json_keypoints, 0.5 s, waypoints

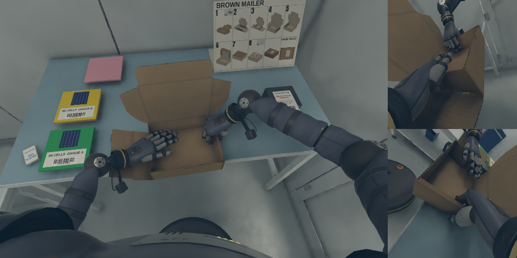R 477 -34 818, 1 -8 -100, -24 97 -8, 6, tips 15 40 123, 21 60 125, 4 61 124, -12 62 122, -27 64 109. L 388 170 803, 22 -37 -90, -65 64 -41, 29, tips 56 -104 74, 26 -143 97, 4 -153 102, -17 -145 98, -40 -123 85. Base. Head 7 58. Camera 116 8 1475, 52 6 -85, 12 -99 0
{"right": {"points": [475.5, -24.7, 937.7, 480.2, -46.6, 819.1, 474.1, -21.7, 817.1], "thumb": [14.6, 40.2, 123.3], "index": [21.3, 60.5, 124.9], "middle": [4.2, 61.3, 124.1], "ring": [-12.4, 61.7, 121.6], "little": [-27.1, 64.0, 109.2]}, "left": {"points": [361.5, 213.9, 911.5, 371.7, 185.7, 792.7, 403.8, 154.4, 813.1], "thumb": [55.5, -103.9, 74.3], "index": [26.4, -143.0, 96.8], "middle": [4.4, -153.3, 102.0], "ring": [-17.4, -144.7, 97.6], "little": [-39.8, -122.6, 85.2]}, "base": [0.0, 0.0, 0.000], "head": [0.119, 1.019]}

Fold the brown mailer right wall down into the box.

{"right": {"points": [477.2, -27.3, 936.8, 480.6, -43.7, 817.6, 475.8, -24.3, 816.5], "thumb": [15.8, 47.7, 120.7], "index": [21.0, 57.2, 124.2], "middle": [4.5, 57.9, 122.9], "ring": [-12.0, 58.8, 120.9], "little": [-27.2, 64.6, 109.3]}, "left": {"points": [358.1, 207.7, 948.6, 366.3, 182.3, 829.0, 398.6, 149.8, 848.5], "thumb": [55.5, -103.8, 74.3], "index": [27.2, -143.1, 97.7], "middle": [4.0, -153.2, 102.3], "ring": [-17.3, -144.8, 97.5], "little": [-40.2, -122.7, 85.2]}}
